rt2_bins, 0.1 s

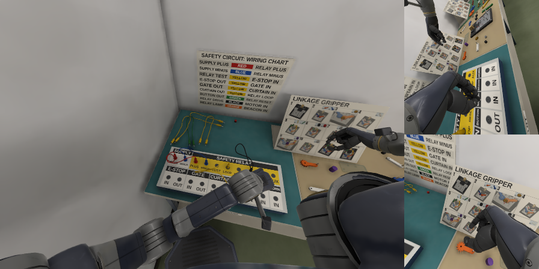R 350 -630 186, 16 39 -91, 92 -38 0, 12, tips 15 28 125, 15 66 125, 6 44 74, -10 40 66, -21 40 59. L 257 -261 117, 20 2 -98, -14 99 0, 3, tips 14 -37 124, 24 -56 126, 6 -54 125, -10 -43 56, -22 -42 51. Base. Head -11 52. Camera 106 -19 707, 61 -12 -78, -19 -98 0

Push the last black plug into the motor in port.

0 128 128 128 128 128 128 222 128 128 128 128 128 128 128 128 128 128 128 128 128 128 128 128 128 122 128 128 128 255 128 128 128 128 128 128 128 128 128 128 128 128 128 128 128 128 128 128 128 128
